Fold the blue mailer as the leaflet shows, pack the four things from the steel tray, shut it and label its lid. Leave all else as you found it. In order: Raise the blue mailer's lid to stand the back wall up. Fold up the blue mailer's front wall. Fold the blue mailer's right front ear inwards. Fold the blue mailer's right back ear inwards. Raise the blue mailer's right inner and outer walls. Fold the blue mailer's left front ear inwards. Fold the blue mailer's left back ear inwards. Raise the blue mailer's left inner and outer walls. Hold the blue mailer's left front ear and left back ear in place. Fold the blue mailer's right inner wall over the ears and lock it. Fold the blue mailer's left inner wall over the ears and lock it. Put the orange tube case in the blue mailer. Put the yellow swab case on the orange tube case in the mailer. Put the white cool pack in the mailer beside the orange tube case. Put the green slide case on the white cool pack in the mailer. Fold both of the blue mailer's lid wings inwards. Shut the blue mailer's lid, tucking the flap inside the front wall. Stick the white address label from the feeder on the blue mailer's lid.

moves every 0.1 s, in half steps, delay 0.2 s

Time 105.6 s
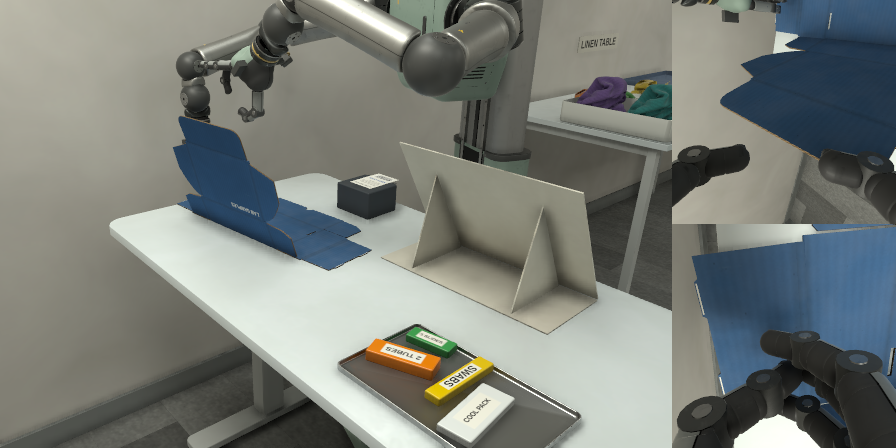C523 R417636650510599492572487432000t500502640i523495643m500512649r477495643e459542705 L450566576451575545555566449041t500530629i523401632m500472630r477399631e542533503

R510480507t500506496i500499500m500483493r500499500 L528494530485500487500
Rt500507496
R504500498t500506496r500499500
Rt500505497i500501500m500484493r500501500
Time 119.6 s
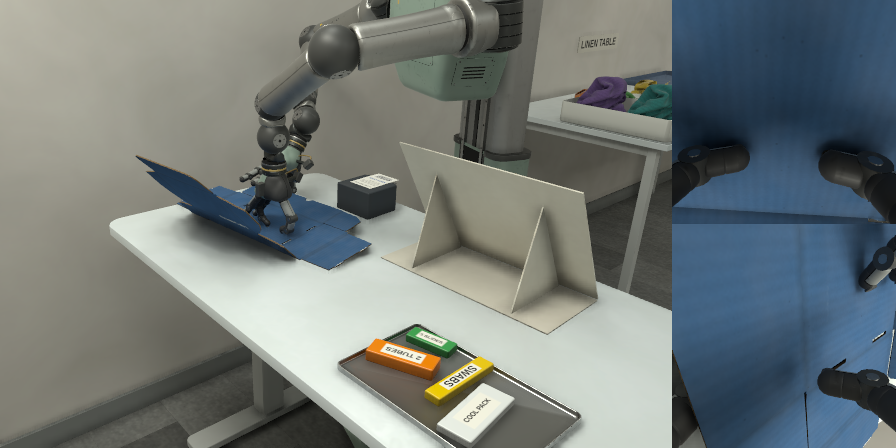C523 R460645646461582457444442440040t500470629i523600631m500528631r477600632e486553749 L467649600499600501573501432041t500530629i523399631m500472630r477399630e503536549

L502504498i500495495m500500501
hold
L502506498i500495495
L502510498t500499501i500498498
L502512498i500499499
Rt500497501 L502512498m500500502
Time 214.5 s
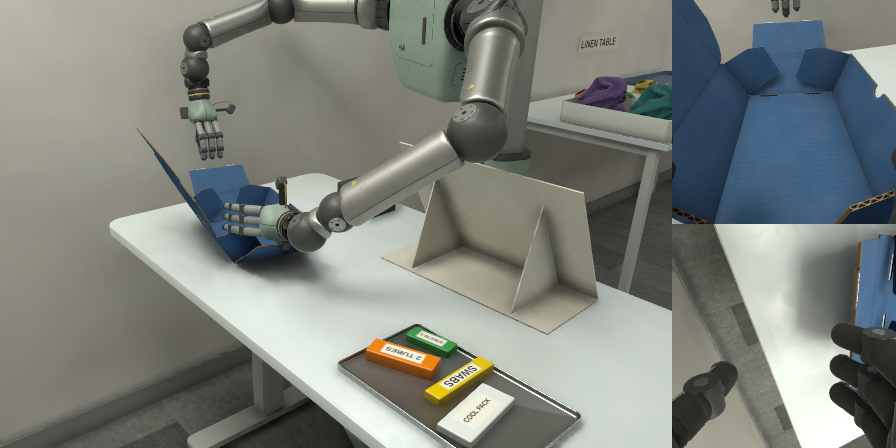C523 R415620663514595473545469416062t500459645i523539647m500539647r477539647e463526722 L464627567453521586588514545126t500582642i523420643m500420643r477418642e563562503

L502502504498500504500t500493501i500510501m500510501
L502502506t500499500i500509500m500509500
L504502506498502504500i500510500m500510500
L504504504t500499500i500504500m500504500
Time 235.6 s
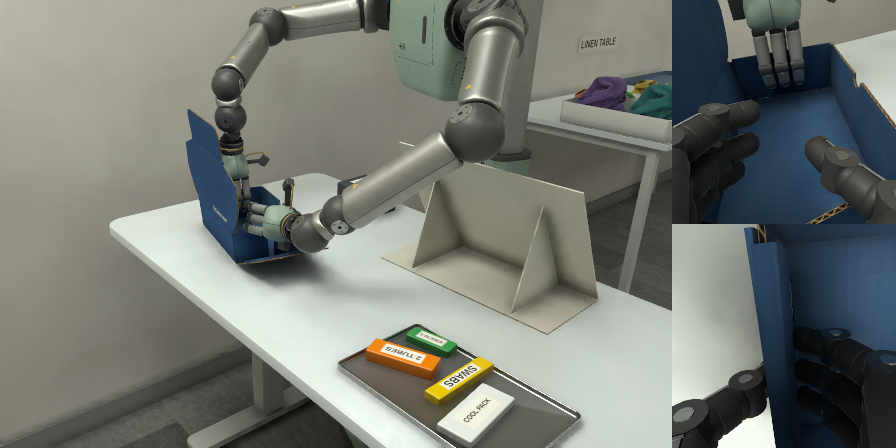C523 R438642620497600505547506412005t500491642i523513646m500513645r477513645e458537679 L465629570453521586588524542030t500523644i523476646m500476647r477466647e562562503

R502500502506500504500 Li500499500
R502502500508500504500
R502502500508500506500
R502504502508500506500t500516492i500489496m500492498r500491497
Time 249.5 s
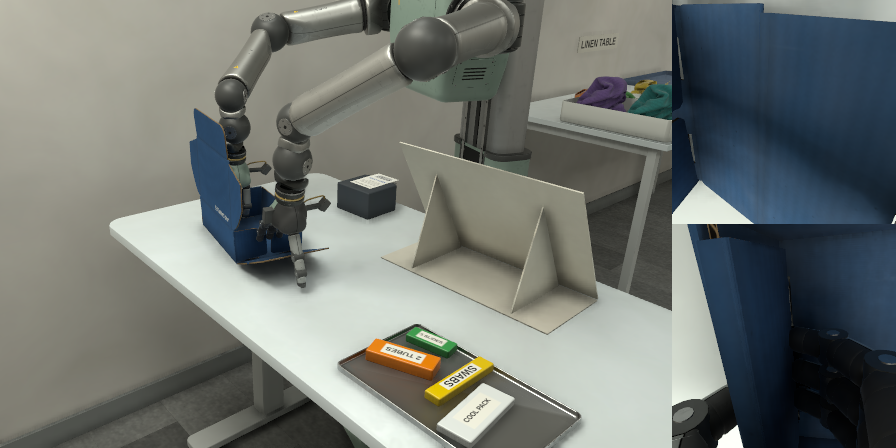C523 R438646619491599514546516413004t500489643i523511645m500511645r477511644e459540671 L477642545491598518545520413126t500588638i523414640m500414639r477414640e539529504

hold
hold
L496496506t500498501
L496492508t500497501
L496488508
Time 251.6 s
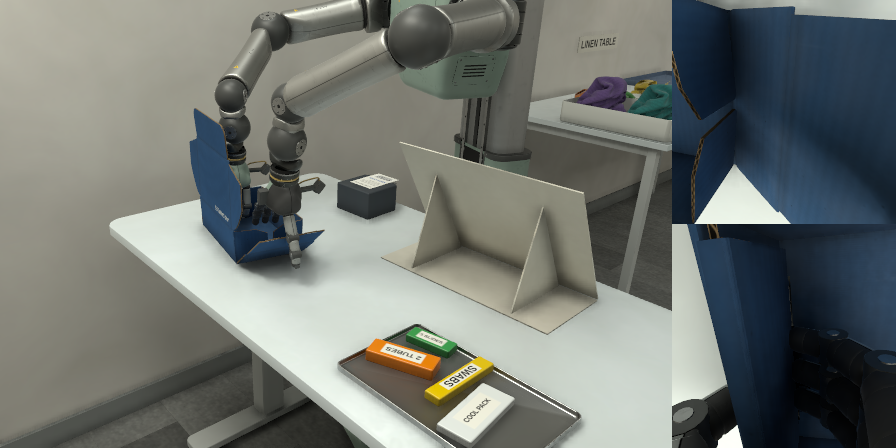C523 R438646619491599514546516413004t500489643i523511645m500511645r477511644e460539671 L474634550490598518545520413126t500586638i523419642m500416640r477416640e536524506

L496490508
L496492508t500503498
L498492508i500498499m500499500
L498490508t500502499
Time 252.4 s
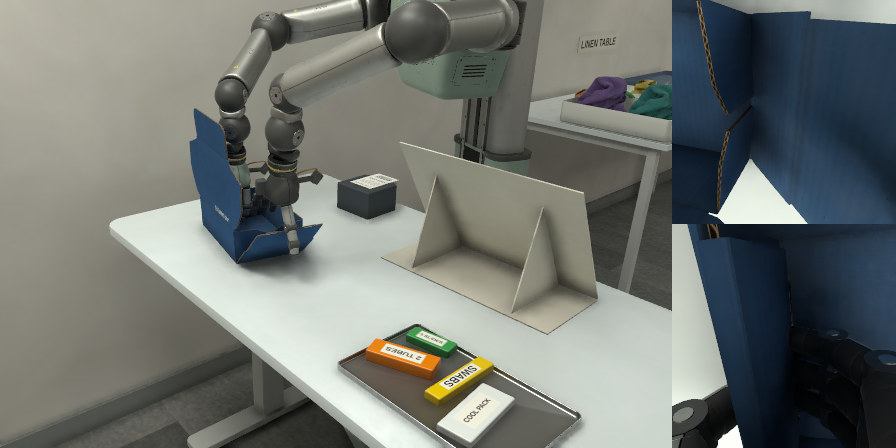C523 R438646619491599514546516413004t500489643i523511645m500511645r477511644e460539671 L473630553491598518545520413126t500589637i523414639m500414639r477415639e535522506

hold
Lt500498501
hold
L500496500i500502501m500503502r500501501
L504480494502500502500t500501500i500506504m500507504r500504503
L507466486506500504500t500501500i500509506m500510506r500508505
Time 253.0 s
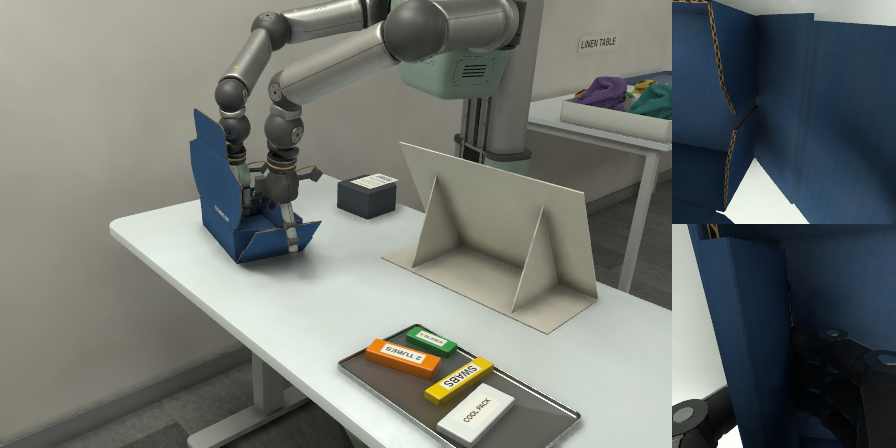C523 R438646619491599514546516413004t500489643i523511645m500511645r477511644e460539671 L473629554491598518545520413126t500588637i523414639m500414639r477415639e535522507

L511466477508500504500i500511507m500511506r500510507
L514472471506500504500t500499500i500512505m500512504r500511505
L516476469506500502500t500499500i500512502m500511502r500512503
L518478469506500502500i500512501m500510501r500512501
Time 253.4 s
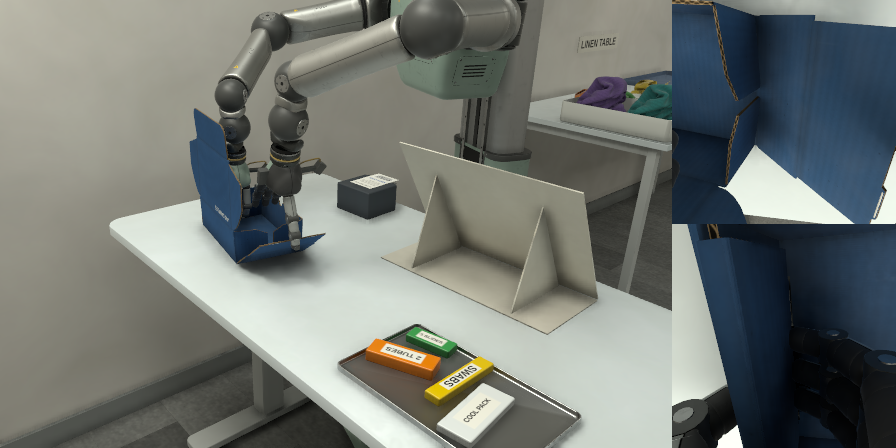C523 R438646619491599514546516413004t500489643i523511645m500511645r477511644e460539671 L474622550488597522544525414126t500589637i523423645m500424645r477422645e541520503

L518484465506500502500i500510500m500509500r500511500
L518494465504500502500i500510500m500510500r500510500
L518496463504500502500i500511500m500511500r500510500
L518496463504500502500i500511500m500511500r500511500e533496488
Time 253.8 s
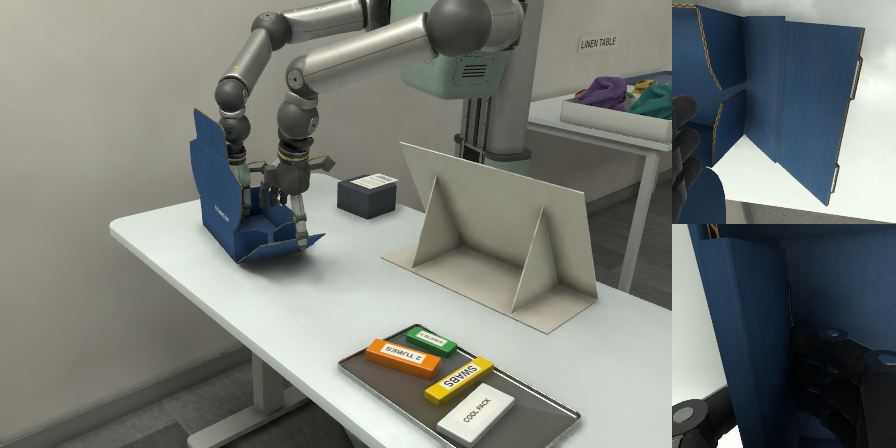C523 R438646619491599514546516413004t500489643i523511645m500511645r477511644e460539671 L478618542486595527544530415126t500588637i523437647m500437647r477437647e550519498

L518498463502500502500i500511500m500512500r500511500
L520498463502500502500i500511500m500512500r500512500
L520498461504500502500i500511500m500512500r500512500
L520502463504500502500t500489506i500499500m500499500r500499500
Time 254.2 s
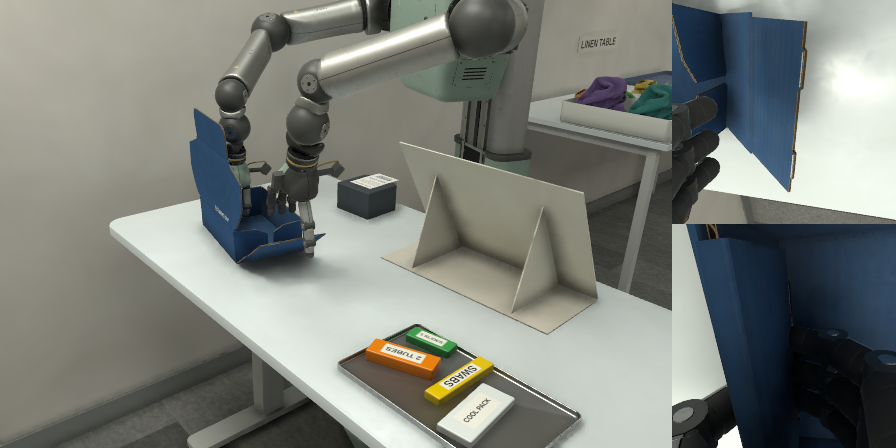C523 R438646619491599514546516413004t500489643i523511645m500511645r477511644e459540671 L483618534485594529543533416120t500588637i523450647m500450647r477449647e558519496

L518506465504500502500t500474510i500502500m500502500r500502500
L518510467t500484507i500502500m500502500r500502500
L516520469502500500500t500487504i500505500m500505500
L513528475t500491500i500505500m500505500r500505500
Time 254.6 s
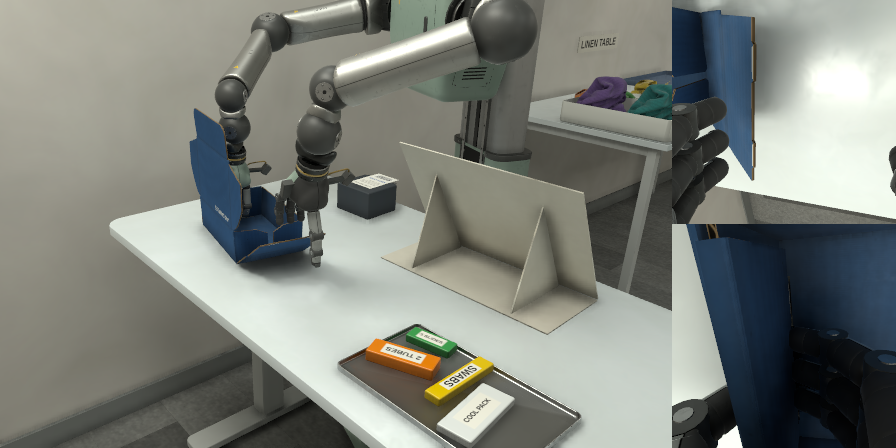C523 R438646619491599514546516413004t500489643i523511645m500511645r477511644e459540671 L487619526483593532543536417107t500580641i523455647m500455647r477454647e566520494

L509536485t500489500m500503500r500504500
L504536496t500488500e488508501
L500538506t500488500
L497532510500498502500t500488500
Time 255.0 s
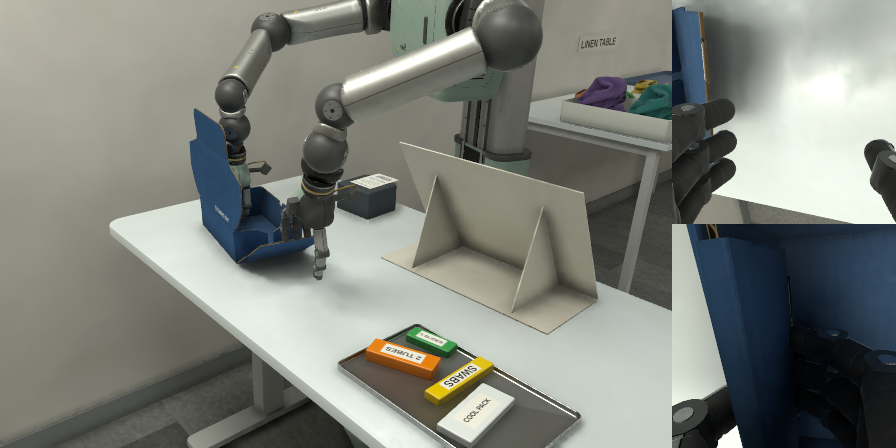C523 R438646619491599514546516413004t500489643i523511645m500511645r477511644e459540671 L490626521483593533543537417085t500563645i523460647m500461647r477460647e568522493

L496518508t500488500
Lt500487500
Lt500493500
Lt500495500
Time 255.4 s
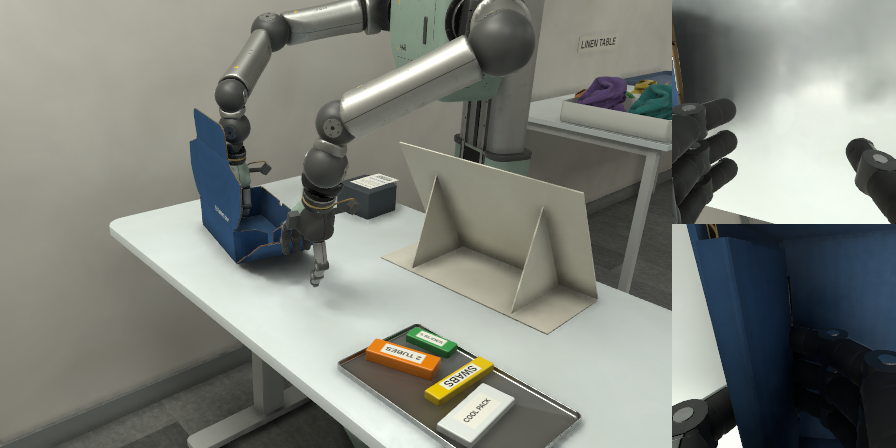C523 R438646619491599514546516413004t500489643i523511645m500511645r477511644e459540671 L489631522483593533543537418072t500550645i523460647m500461647r477461647e566524493

Lt500496500
Lt500496500
L500506504t500492499i500505499m500505499r500505499
L498516506500502500500t500499500i500501500m500501500r500501500
L496518508t500497500i500501500m500501500r500501500
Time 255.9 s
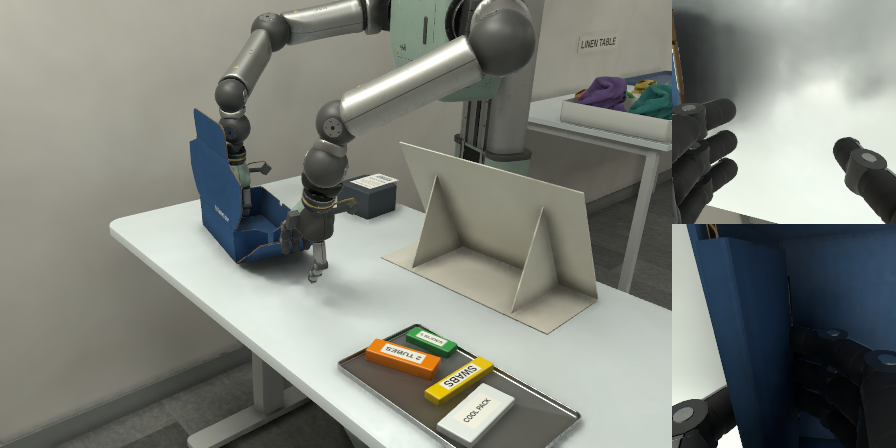C523 R438646619491599514546516413004t500489643i523511645m500511645r477511644e459540671 L489631522482593533543537418064t500542645i523460647m500461647r477461647e566524493

L495510512t500501500i500498500m500498500r500498500
L493500516
L493492518
L493486518
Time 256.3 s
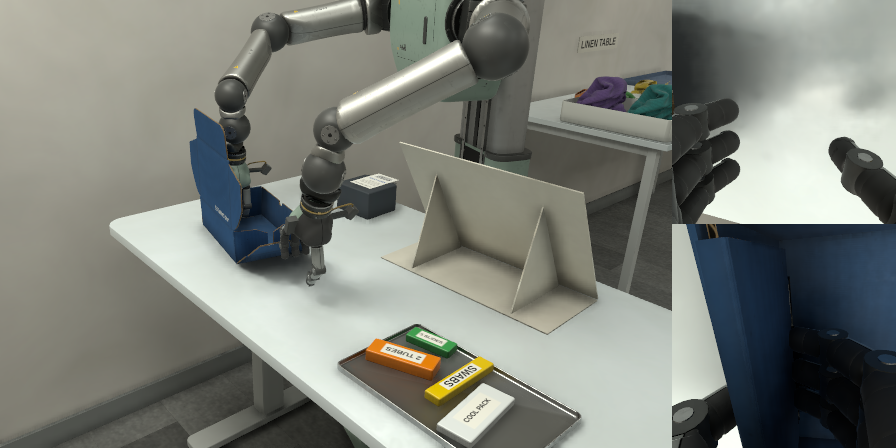C523 R438646619491599514546516413004t500489643i523511645m500511645r477511644e459540671 L488634524483593533542537418060t500540645i523462647m500462647r477462647e564526494

L493484516r500499500
L493482516
L491482517
L491484517
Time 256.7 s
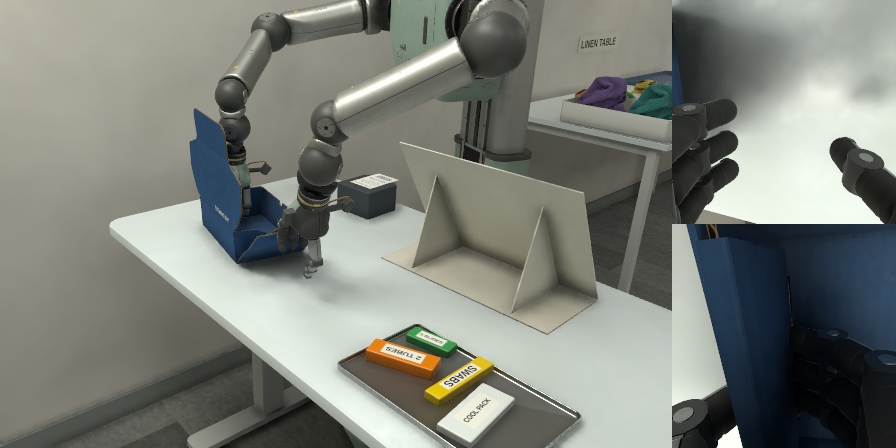C523 R438646619491599514546516413004t500489643i523511645m500511645r477511644e459540671 L487632527483593533542537418061t500540645i523461646m500461646r477462646e563525494

L491484517
L491484517
L491484519
L491486521
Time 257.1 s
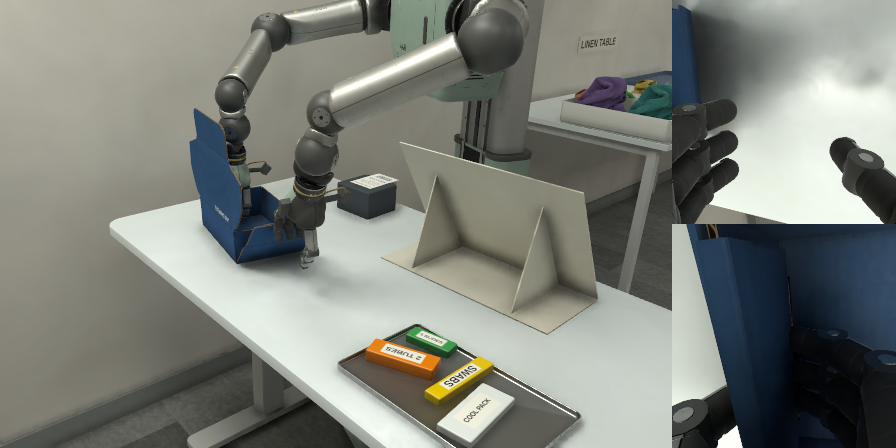C523 R438646619491599514546516413004t500489643i523511645m500511645r477511644e459540671 L485628530483593533542537418061t500540645i523461646m500461646r477462646e562524494

L491488521502500500500
L491488521e486492505
L491490523
L491490523
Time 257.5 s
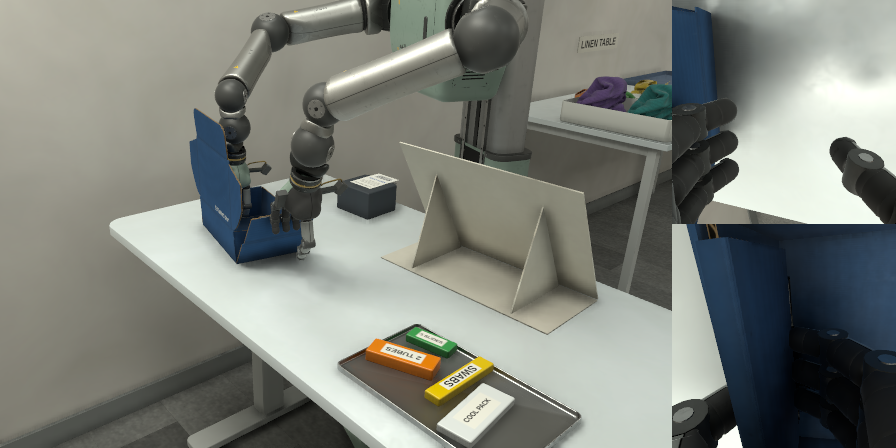C523 R438646619491599514546516413004t500489643i523511645m500511645r477511644e459540671 L483625534483592534543538418061t500540645i523461646m500461646r477462646e561523495

L491488521r500499501
L491488519
L491488519r500499501
L491490519500500502500r500499500
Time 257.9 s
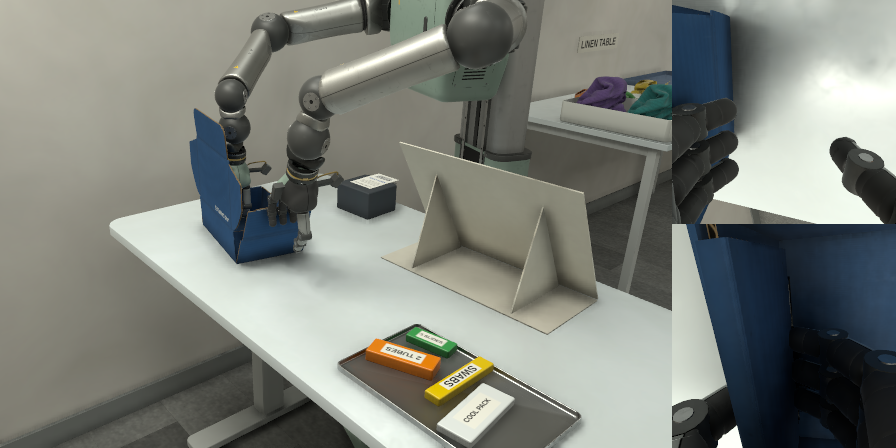C523 R438646619491599514546516413004t500489643i523511645m500511645r477511644e459540671 L481623539483592534542538418061t500540645i523461646m500461646r477461647e558522496

L491490519
L489490521502500500500
L487490523
L487494523
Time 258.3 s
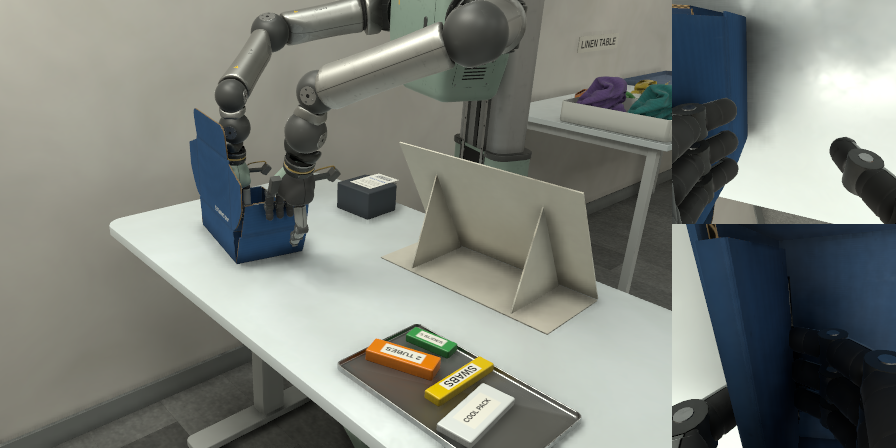C523 R438646619491599514546516413004t500489643i523511645m500511645r477511644e459540671 L479621542482592534542539418061t500540645i523461646m500461646r477461647e557522496

L487494523502500502500r500499499
L489494523
L489496523
L489496523
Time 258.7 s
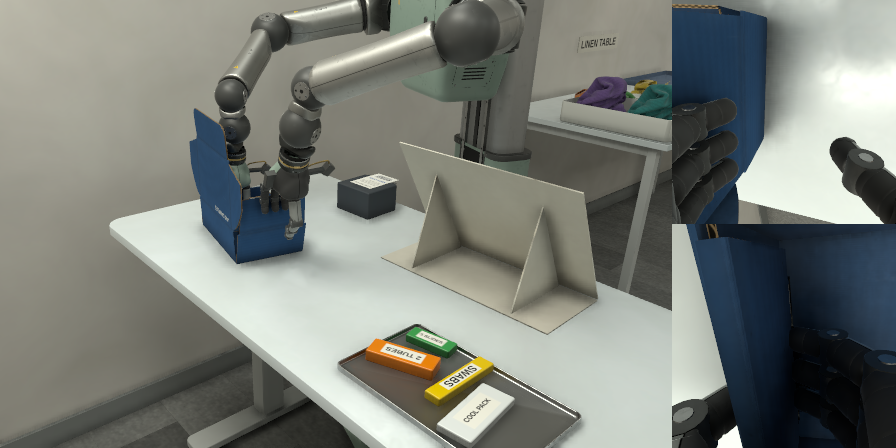C523 R438646619491599514546516413004t500489643i523511645m500511645r477511644e459540671 L476620547482592536542540419061t500540645i523461646m500461646r477461647e554522497

L489496525
L489496523e478492509
L489498521
L493498514
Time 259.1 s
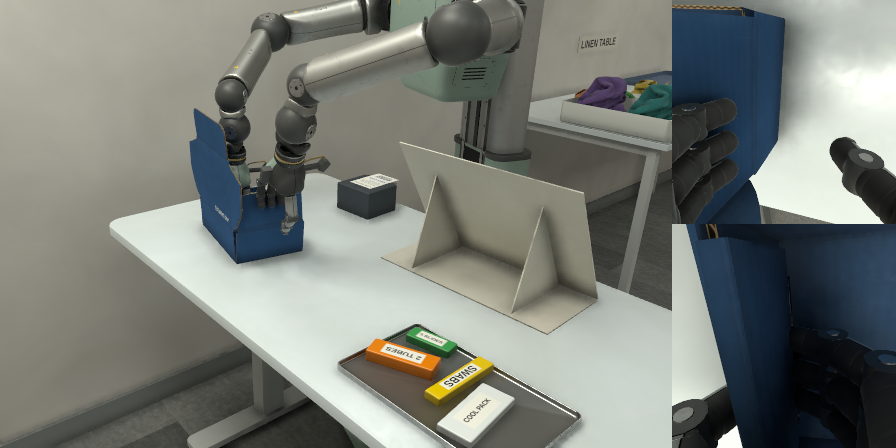C523 R438646619491599514546516413004t500489643i523511645m500511645r477511644e459540671 L474619552481591536542540419061t500540645i523461646m500461646r477461646e550522498

L498500508
hold
Lr500499501
hold
L498498506
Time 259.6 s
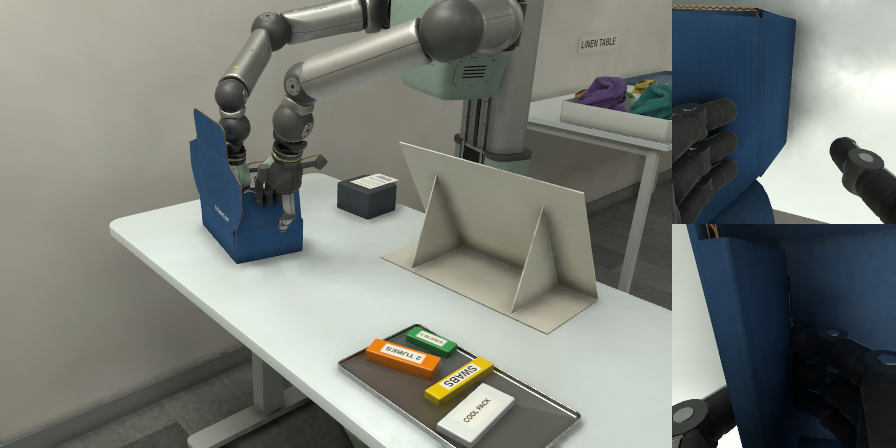C523 R438646619491599514546516413004t500489643i523511645m500511645r477511644e460539671 L472619554481591536542541419061t500540645i523461646m500461646r477461646e548521499

L497496514
L495496520
L495496522
L495496522r500500499
L493496522
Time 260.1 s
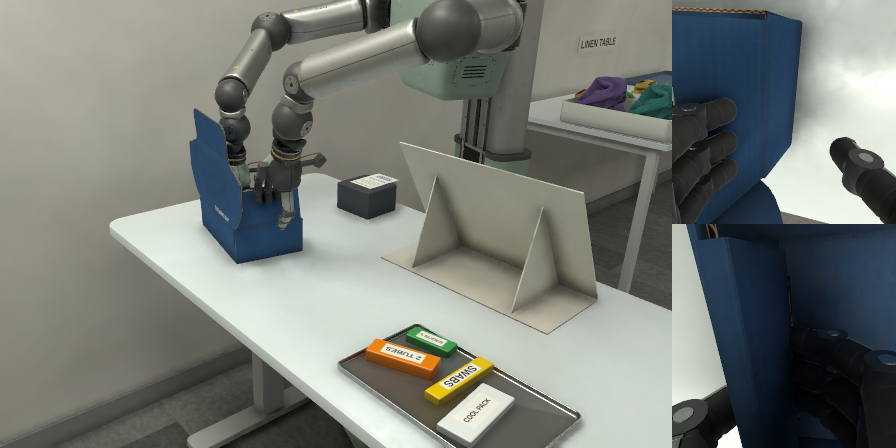C523 R438646619491599514546516413004t500489643i523511645m500511645r477511644e460539671 L472618556481591536542541419061t500540645i523461646m500461646r477461647e547521500

L491498521r500499500
L491504519r500498500
L491508517
L491508517m500499501
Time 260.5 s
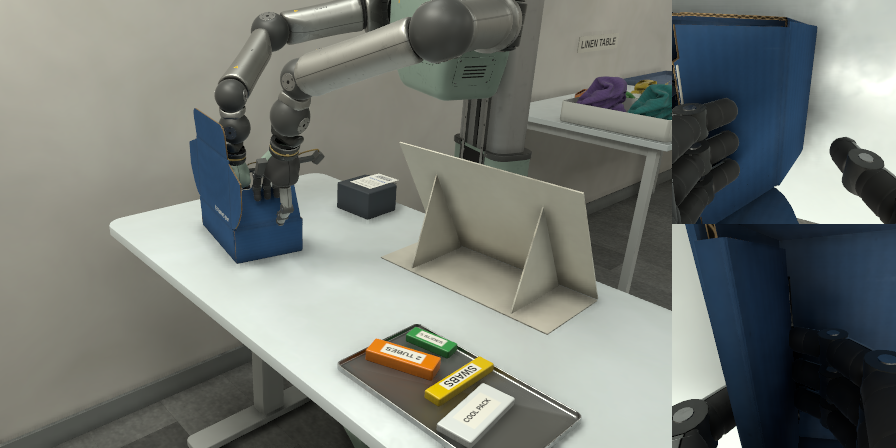C523 R438646619491599514546516413004t500489643i523511645m500511645r477511644e460539671 L471618560482591536542540419061t500540645i523461646m500462646r477462646e544521501

L491510519m500498501r500497501
L491510519i500499501
L493510518
L493512516r500496500
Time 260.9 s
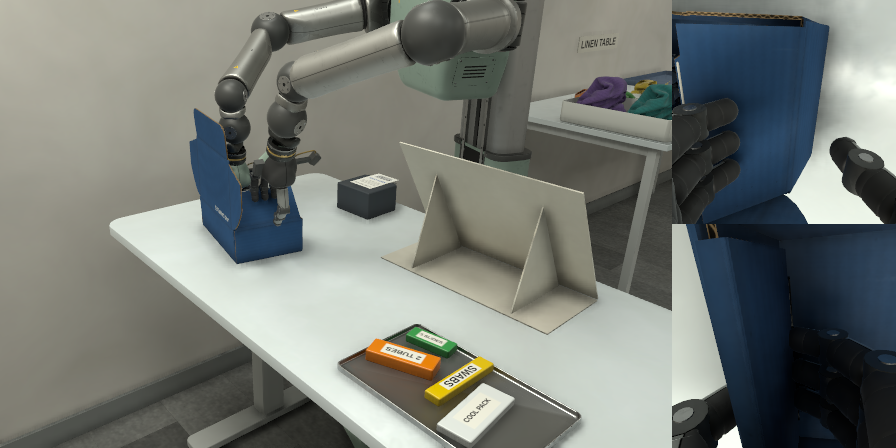C523 R438646619491599514546516413004t500489643i523511645m500511645r477511644e460539671 L469620563481591536542540419060t500540645i523462646m500463647r477462646e541522503

L493514516m500498500
L493514514
L495514512i500500499m500498500
L495516510
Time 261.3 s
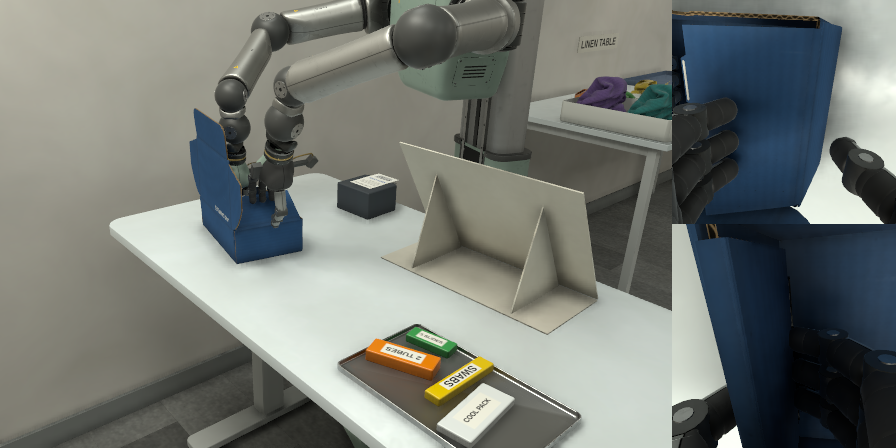C523 R438646619491599514546516413004t500489643i523511645m500511645r477511644e460539671 L467622567481591536542541419061t500540645i523461647m500462647r477461647e538524505

L497516510498500498500
L499518510496500498500m500498500r500501500
L499520510496500498500r500502500
L499520510496500498500e481502513
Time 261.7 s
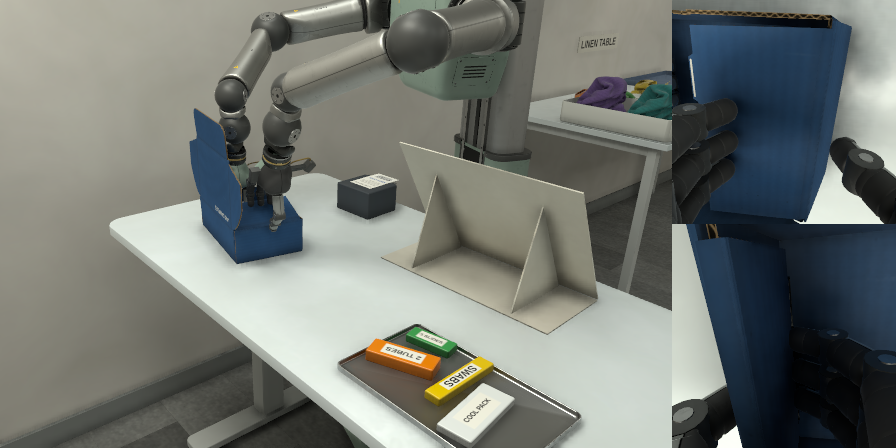C523 R438646619491599514546516413004t500489643i523511645m500511645r477511644e460539671 L466626569482592536542540419061t500540645i523461646m500461647r477459647e536526506

Re502512496 L498514508
Lm500499500r500501500
hold
Lr500501500
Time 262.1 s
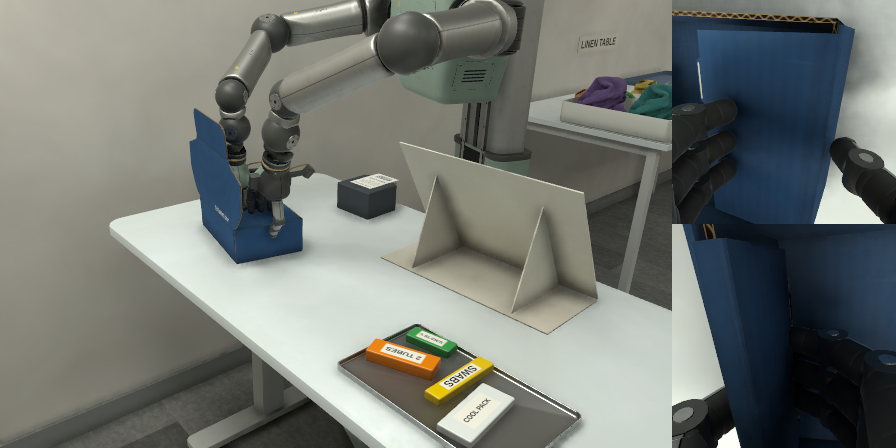C523 R438646619491599514546516413004t500489643i523511645m500511645r477511644e459540671 L466630570483593534542538418063t500540645i523461646m500460647r477460647e532527508

Lm500501500
L500504500496500498500
L498510500492500496500r500502500
L496516498492500494500m500502500
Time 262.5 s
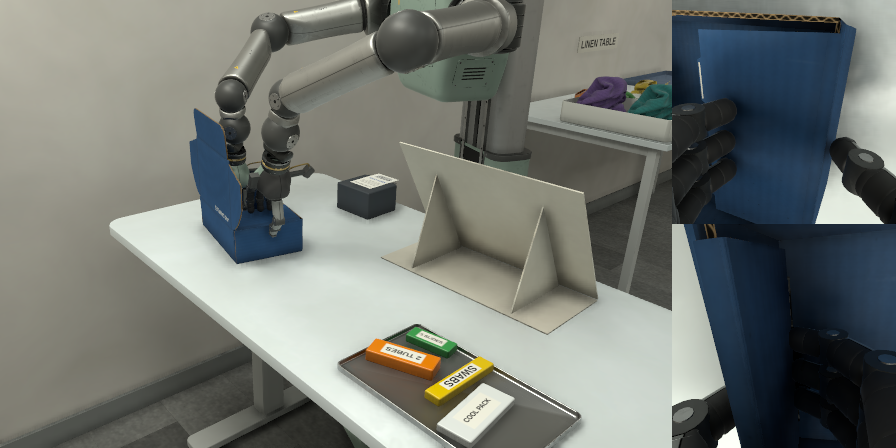C523 R438646619491599514546516413004t500489643i523511645m500511645r477511644e459539671 L466630570482593534542538418063t500540645i523461646m500459647r477460647e532526509

L496516498492500494500i500500501
L498516500490500495500r500502500
L498512504488500495500r500502500
L498510506486500493500i500501500
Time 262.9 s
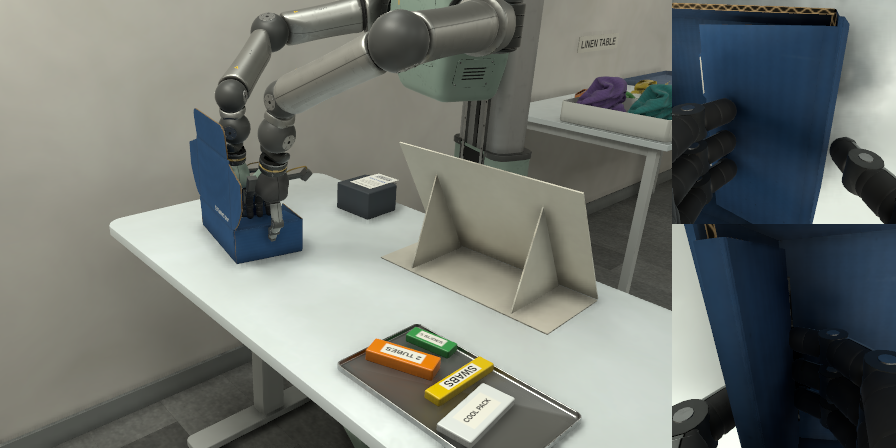C523 R438646619491599514546516413004t500489643i523511645m500511645r477511644e459540671 L465632570486595528543532416063t500540645i523461646m500460647r477461647e528527512

L498510504484500493500m500501500
L498510504483500491500
L496508506481500491500
L498506506486500493500
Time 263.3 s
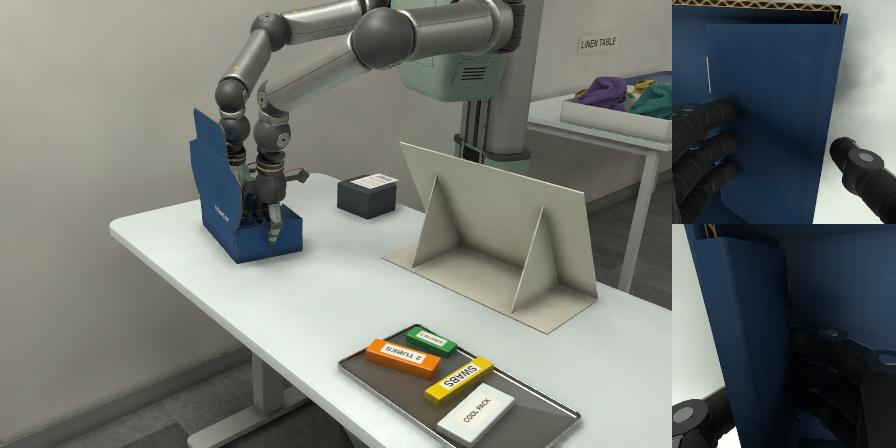C523 R438646619491599514546516413004t500489643i523511645m500511645r477511644e459539671 L465635570490598519545521413062t500540645i523461647m500461647r477462646e522526517

hold
hold
hold
L502506498496500498500t500496500
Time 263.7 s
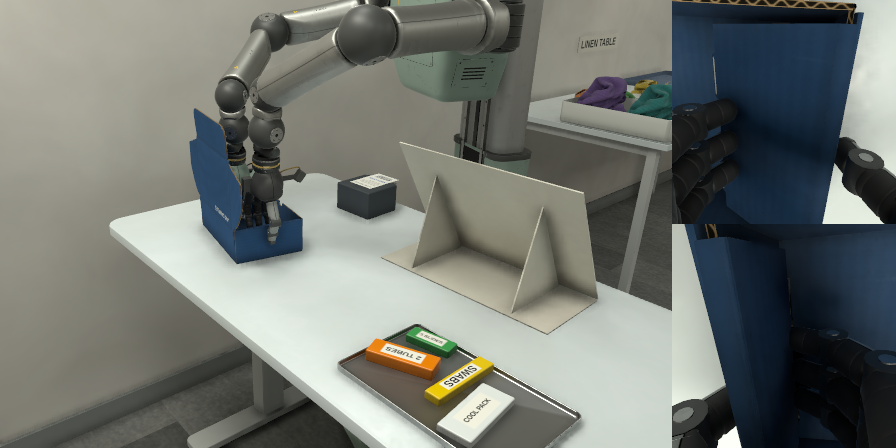C523 R438646619492599513546516413004t500489643i523511645m500511645r477511644e459539671 L464636571495599510545511412061t500540645i523461647m500461647r477462646e517526523

L502508498494498498500t500495500
L502508498494498496500
L504508498494500496500t500495500
L502508500494500496500t500498500i500501500m500501500r500501500
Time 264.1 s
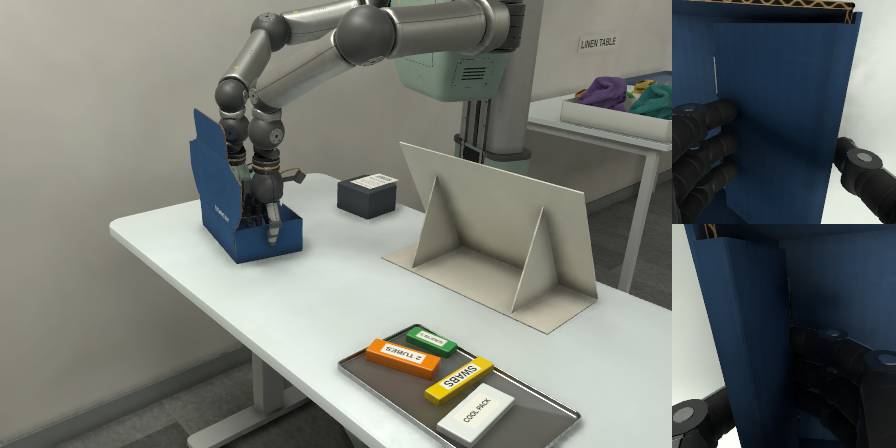C523 R438646619492599514546516413004t500489643i523511645m500511645r477511644e459539671 L464637571496600508546509412059t500538645i523461647m500461647r477462646e516526524

L502508500494500498500t500495499i500503500m500503500r500503500
L500504500496500498500
Lt500495499i500504500m500504500r500504500
Lt500496500i500504500m500504500r500504500
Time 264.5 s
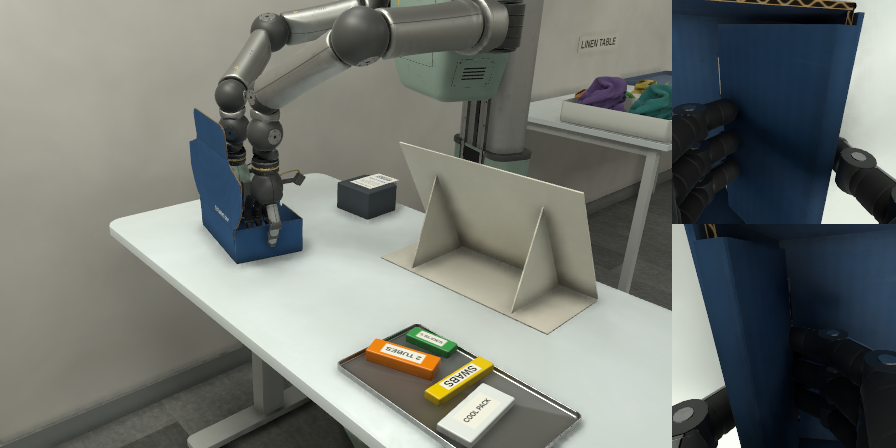C523 R438646619492599514546516413004t500489643i523511645m500511645r477511644e459539671 L465639570498600504546504411055t500535645i523461647m500462647r477462646e514526527

Li500504500m500504500r500504500
L502500500t500496500i500504500m500504500r500504500
Lt500495499i500504499m500504499
Lr500504499
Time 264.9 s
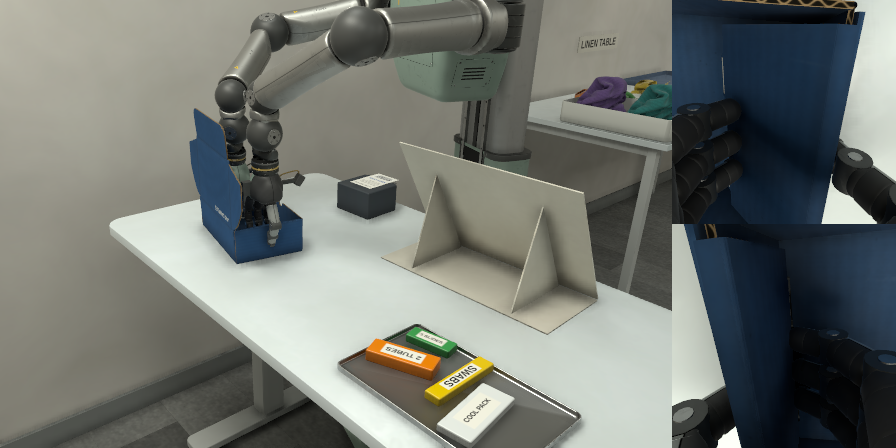C523 R438646619492599514546516413004t500489643i523511645m500511645r477511644e459539671 L465639570499600503546503411050t500532645i523464647m500464647r477465647e513527527

L502504498498500500500t500495499i500504500m500504500
L504508496494500498500t500494499i500503500m500503500r500504500
L504510496494500496500i500503500m500503500
L502510498494500496500i500503500m500504500r500504500
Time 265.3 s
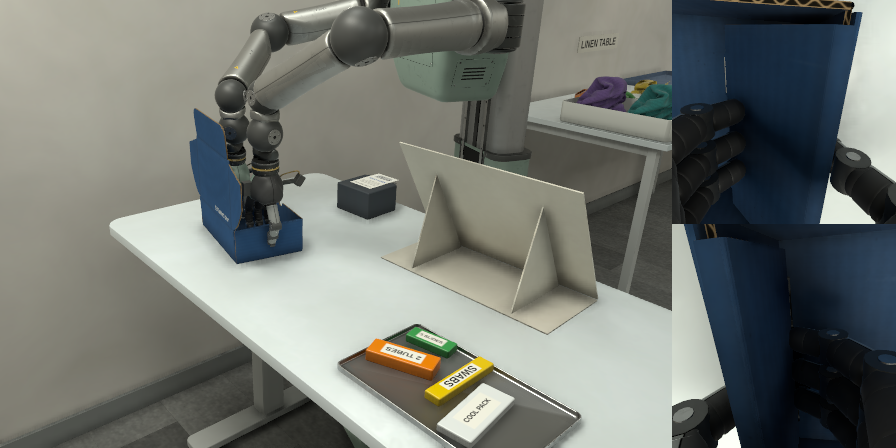C523 R438646619492599514546516413004t500489643i523511645m500511645r477511644e459539671 L465639570498600502546503411046t500530644i523466646m500467646r477467646e513527527

L504510498494500496500i500504500
L506510498494500496500t500497500m500503500r500503500
L504508498t500497500i500503500m500503500r500503500
Lt500497500i500503500m500503500r500503500
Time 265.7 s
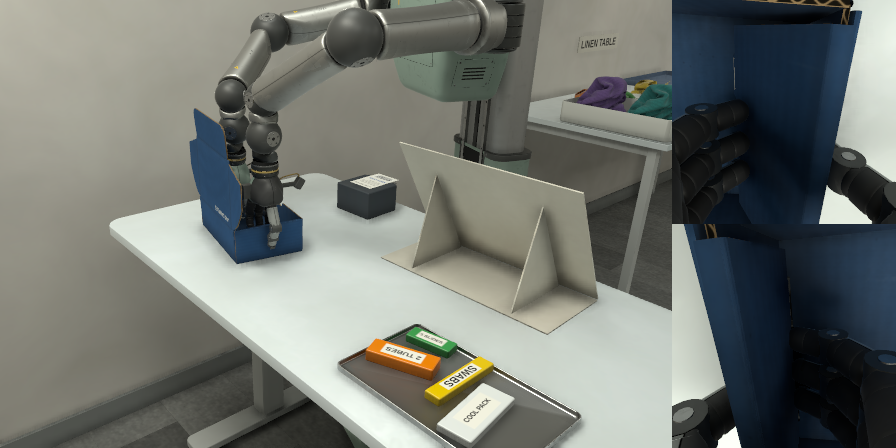C523 R438646619491599514546516413004t500489643i523511645m500511645r477511644e459539671 L466641569501600498546498411039t500527644i523469646m500470646r477470646e511527530

Lt500497500m500503500r500503500
Lt500497500i500503500m500503500r500503500
Lt500496499i500504499m500504499r500504499
Lt500495499i500504499m500504499r500504499
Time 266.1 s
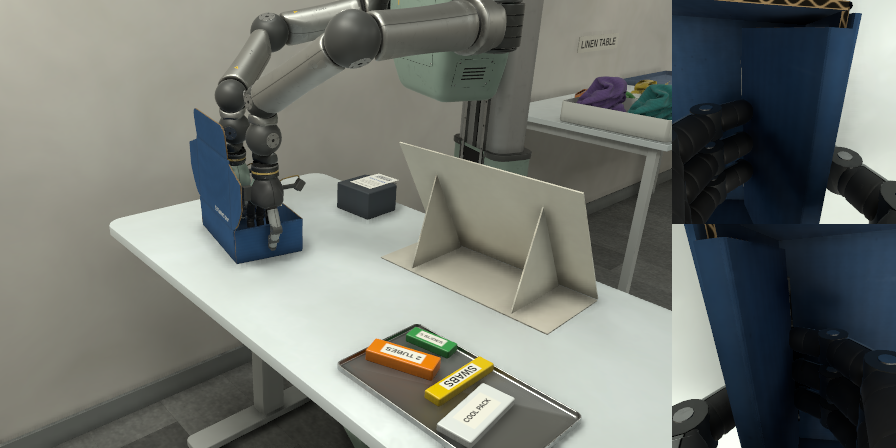C523 R438646619492599513546516413004t500489643i523511645m500511645r477511644e459539671 L466642568502600496546496412035t500524644i523471646m500472646r477472646e511528531

L502500500t500494498i500505499m500505499r500505499
L502500498498500500500t500493498
L504502496t500493498r500504500
L502500496498502500500t500492498i500504499m500504499r500505499
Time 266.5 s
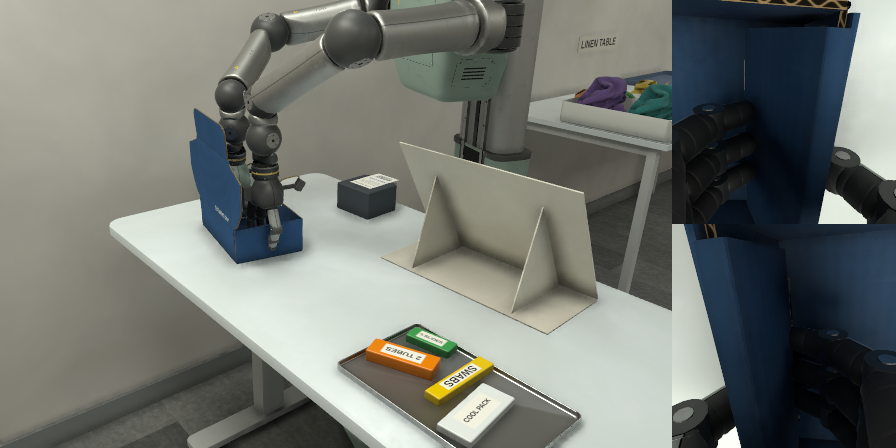C523 R438646619492599514546516413004t500489643i523511645m500511645r477511644e459539671 L466642568502600496546496412031t500523644i523474646m500474646r477474646e511528531

L502500496t500492498i500505499m500505499r500505499
L502500496498500498500t500493498i500506499m500506499r500506499
Lt500492498i500507499m500506499r500506499
Lt500492498m500507499r500507499
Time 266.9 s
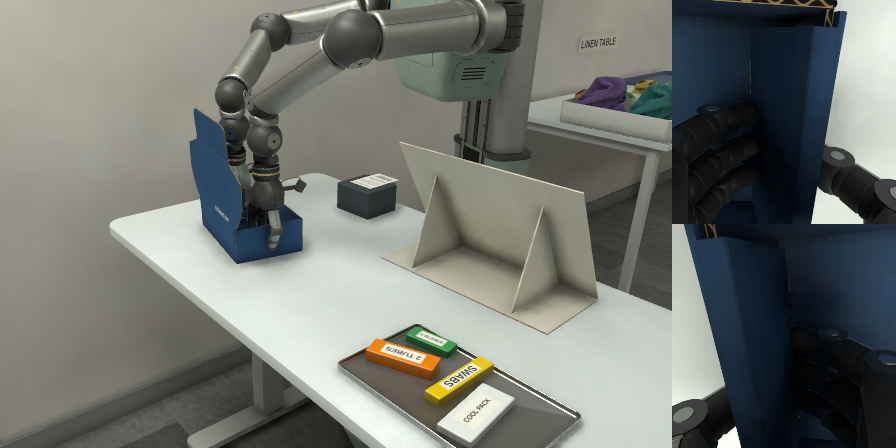C523 R438646619492599514546516413004t500489643i523511645m500511645r477511644e459539671 L467642567502600495546494411024t500518643i523476646m500476646r477477646e511528531

Lt500491497i500508498r500507498
Lt500489496m500508498r500508498
Lt500488496i500508498m500508498r500508498
Li500508498m500508498r500508498
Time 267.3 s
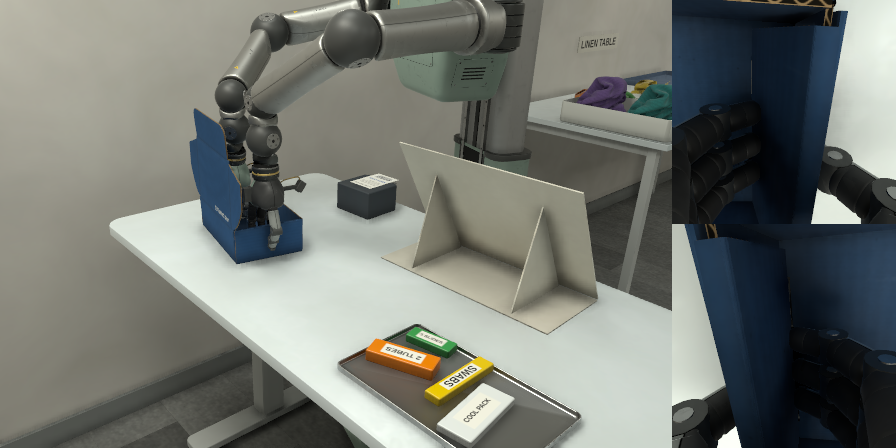C523 R438646619492599513546516413004t500489643i523511645m500511645r477511644e459540671 L467642567503600494546494411022t500518643i523477646m500478646r477478646e511528532

Lt500487495i500509498m500509498r500509498
hold
L502498498t500485494i500510498m500510498r500510498
L504498496
L504498496t500483493i500512497m500511497r500511497
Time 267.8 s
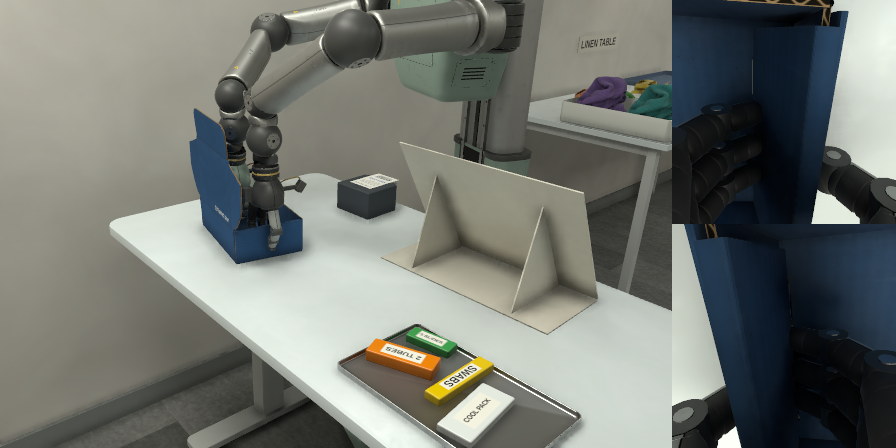C523 R438646619492599513546516413004t500489643i523511645m500511645r477511644e459540671 L467642567503600494546494411021t500517643i523478646m500478646r477479646e511528531

L504496496m500512496r500512496
L504496494t500483492i500513496m500513496r500513496
hold
Lt500483492i500513496m500513496r500514496
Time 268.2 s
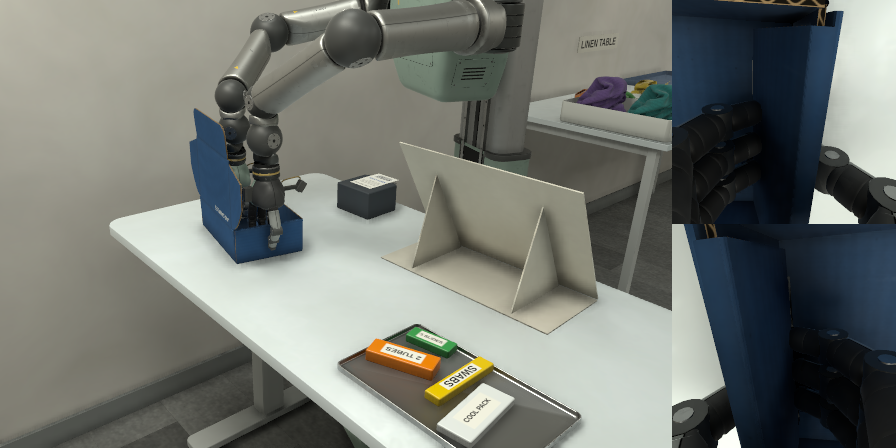C523 R438646619492599513546516413004t500489643i523511645m500511645r477511644e459539671 L467642567502600495546494411020t500516643i523478646m500478646r477479646e511528531

Lt500482492i500513496m500513496r500513496
hold
hold
Lt500484493i500511497m500511497r500511497
